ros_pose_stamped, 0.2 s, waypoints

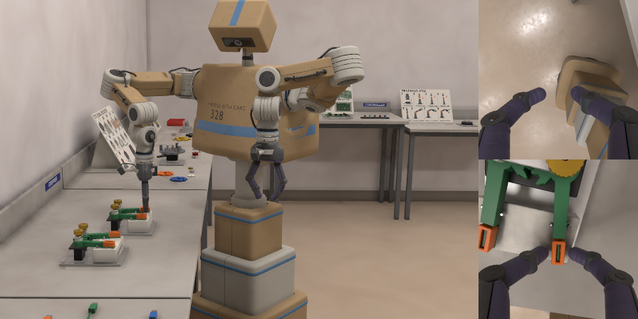R 352 -151 64, 0 0 -100, -63 -78 0, 22, tips 0 -19 145, 0 19 146. L 350 341 189, -1 0 -100, 27 -96 0, 27, tips 0 22 146, 0 -22 146. Base. Camera 1618 1303 602, -75 -63 -20, -64 77 1
right_pose: {position: {x: 0.3522, y: -0.1513, z: 0.0640}, orientation: {x: -0.942, y: 0.335, z: 0.000, w: 0.002}}
right_gripper: {position: 0.0219}
right_thumb: {thumb_x: 0.0000, thumb_y: -0.0193, thumb_z: 0.1453}
right_index: {index_x: 0.0000, index_y: 0.0193, index_z: 0.1464}
left_pose: {position: {x: 0.3502, y: 0.3412, z: 0.1893}, orientation: {x: 0.991, y: 0.134, z: -0.003, w: 0.000}}
left_gripper: {position: 0.0273}
left_thumb: {thumb_x: 0.0000, thumb_y: 0.0222, thumb_z: 0.1459}
left_index: {index_x: 0.0000, index_y: -0.0217, index_z: 0.1463}
base: {forward: 0.0000, left: 0.0000, turn_left: 0.000}

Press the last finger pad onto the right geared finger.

right_pose: {position: {x: 0.3528, y: -0.1512, z: 0.0708}, orientation: {x: -0.942, y: 0.335, z: 0.000, w: 0.002}}
right_gripper: {position: 0.0264}
right_thumb: {thumb_x: 0.0000, thumb_y: -0.0218, thumb_z: 0.1453}
right_index: {index_x: 0.0000, index_y: 0.0215, index_z: 0.1463}
left_gripper: {position: 0.0277}
left_thumb: {thumb_x: 0.0000, thumb_y: 0.0229, thumb_z: 0.1458}
left_index: {index_x: 0.0000, index_y: -0.0218, index_z: 0.1463}
